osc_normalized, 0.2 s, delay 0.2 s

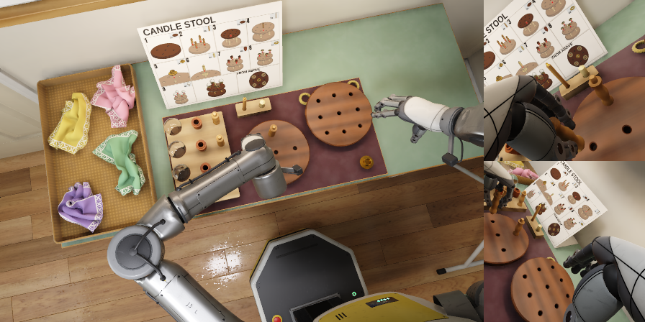R 530 -250 262, 0 0 -100, 87 50 0, 104, tips 9 -10 133, 25 112 135, 6 113 135, -11 113 131. L 601 110 113, 1 1 -100, -100 0 -1, 15, tips 16 -34 134, 26 -64 135, 7 -66 136, -12 -47 60. Base. Camera 423 217 1087, 17 -6 -98, -30 -95 0

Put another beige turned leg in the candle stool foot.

[0.000, -0.003, -0.001, 0.000, 0.000, 0.000, -1.00, 0.000, 0.000, 0.000, 0.000, 0.000, 0.000, 0.000, 0.000, 0.000, 0.000, 0.000, 0.000, -0.016, -0.224, -0.008, -0.004, -0.013, 0.001, 0.99, 0.000, 0.000, 0.000, 0.000, 0.000, 0.000, 0.000, 0.000, 0.000, 0.000, 0.000, 0.000, 0.000, 0.000, 0.000]
